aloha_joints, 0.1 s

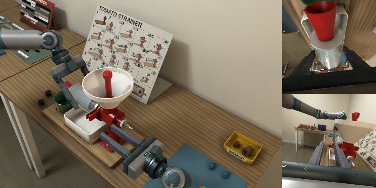R joints 17 30 -15 117 -68 65 -55, 487 -54 218, 0 100 -1, 100 0 0, 35. L joints 77 55 -81 105 110 -62 131, 588 182 153, 1 -62 -78, 100 0 1, 96. Torso joints 702. Base. Camera 93 -508 888, 58 49 -65, 65 -76 2
[1.342, 0.967, -1.414, 1.824, 1.913, -1.074, 2.295, 0.75, 0.302, 0.517, -0.261, 2.040, -1.195, 1.133, -0.952, 0.27, 0.702, 0.000, 0.000, 0.000]

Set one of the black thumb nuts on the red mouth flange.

[1.355, 0.980, -1.405, 1.823, 1.929, -1.095, 2.289, 0.75, 0.302, 0.517, -0.261, 2.041, -1.195, 1.133, -0.952, 0.27, 0.702, 0.000, 0.000, 0.001]
